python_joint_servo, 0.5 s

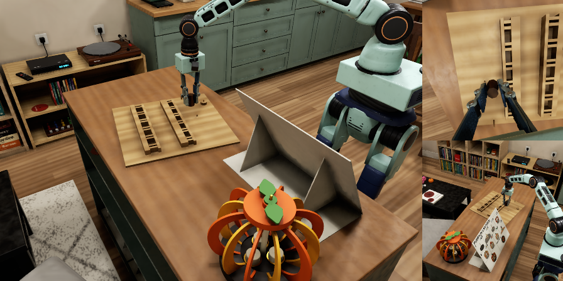R joints 47 65 15 57 -15 58 -120, 539 -419 101, 2 0 -100, 100 -4 2, 29. Torso joints 458. Base. Camera 1098 590 716, -44 -68 -58, -84 54 0
arm.servo_j([0.816, 1.141, 0.259, 0.998, -0.260, 1.018, -2.103])
arm.gripper.move(0.029)
torso.move(0.458)
base.move(0.000, 0.000, 0.000)

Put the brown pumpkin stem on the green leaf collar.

arm.servo_j([0.680, 0.984, 0.332, 1.157, -0.295, 1.035, -2.151])
arm.gripper.move(0.000)
